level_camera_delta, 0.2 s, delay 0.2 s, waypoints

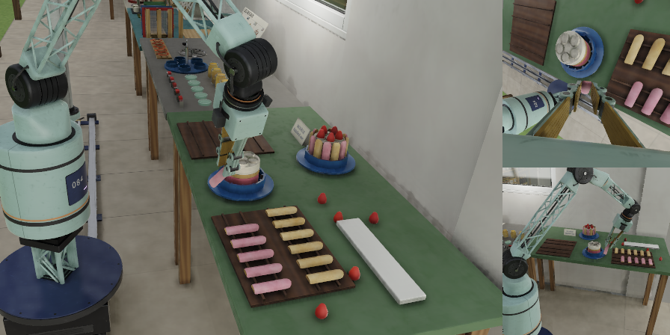R -23 596 1121, -12 92 38, 45 39 -80, 25. Base. Camera 743, 3 47 88, 100 -7 0

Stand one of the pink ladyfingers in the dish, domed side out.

R480490530512510471497 B500500500
